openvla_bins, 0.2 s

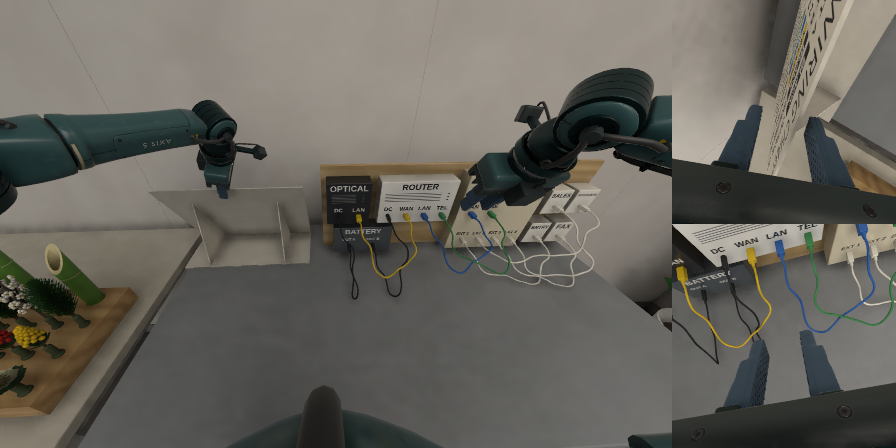R 268 -39 426, -3 37 93, 100 -3 4, 30. L -295 -98 595, -32 43 84, 6 90 -43, 40. Base. Camera 1328, 0 -80 -60

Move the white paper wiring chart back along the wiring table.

128 128 128 128 128 128 69 127 137 141 128 128 128 92 128 128 128
